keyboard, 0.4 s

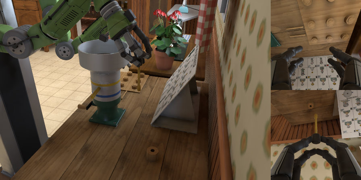R 25 232 615, 58 76 -29, 44 0 90, 13, tips 18 -14 146, 18 16 146, -18 5 142, -18 -5 142. L -27 432 1081, 30 94 -15, 43 0 90, 69, tips 19 43 146, 18 -43 146, -18 -43 146, -18 42 146. Base. Camera 574, 0 48 88, 100 -1 0

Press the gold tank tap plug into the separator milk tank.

R> a34 r77 w47 x13
